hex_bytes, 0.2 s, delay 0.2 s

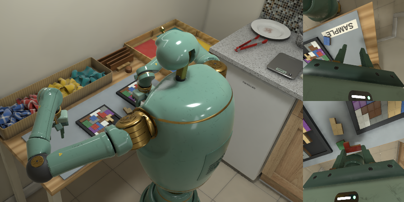R 54 1143 1226, 0 100 0, 76 0 66, 47. L -305 1053 924, 0 100 0, -96 0 -26, 41. Base. Camera 1215, 6 67 74, 100 -9 0

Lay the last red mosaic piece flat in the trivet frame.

86962D80C80C80E7BA990800800800800800800A0B800800800
